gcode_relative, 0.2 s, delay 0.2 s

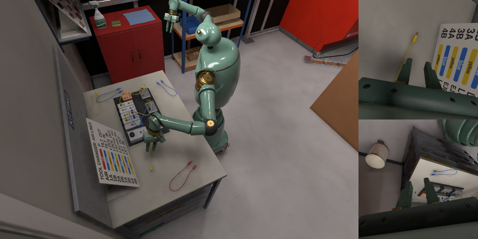R 451 -373 1155, 15 41 -90, -94 33 -1, 26. L 327 651 982, 15 41 -90, 78 51 36, 28. Base. Camera 47 1158 2020, 12 -59 -80, -98 -20 0

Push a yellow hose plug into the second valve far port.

T2 G91 G1 X-4.5 Y19.5 Z-20.1 A6.2 B10.6 C-1.7 S28.1
